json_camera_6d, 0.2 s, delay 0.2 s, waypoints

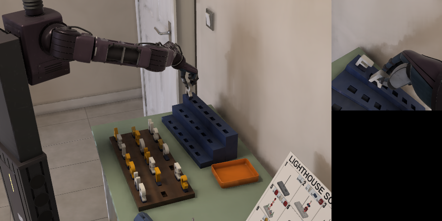R 101 -116 1958, 3 87 48, 92 -21 32, 8, tips 12 28 104, 20 49 105, 5 49 105, -8 35 47, -19 35 42. Base. Camera 1063, -4 -87 -48
{"arm": {"position": [0.101, -0.116, 1.958], "rotation": [-0.383, -0.436, 0.814, 0.923, -0.214, 0.320], "gripper": 0.008, "thumb": [0.012, 0.028, 0.104], "index": [0.020, 0.049, 0.105], "middle": [0.005, 0.049, 0.105], "ring": [-0.008, 0.035, 0.047], "little": [-0.019, 0.035, 0.042]}, "base": [0.000, 0.000, 0.000]}

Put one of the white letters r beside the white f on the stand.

{"arm": {"position": [0.128, -0.112, 1.973], "rotation": [-0.383, -0.438, 0.814, 0.923, -0.219, 0.316], "gripper": 0.000, "thumb": [0.015, 0.049, 0.096], "index": [0.018, 0.038, 0.101], "middle": [0.005, 0.040, 0.100], "ring": [-0.008, 0.035, 0.047], "little": [-0.018, 0.035, 0.042]}, "base": [-0.001, 0.000, 0.000]}
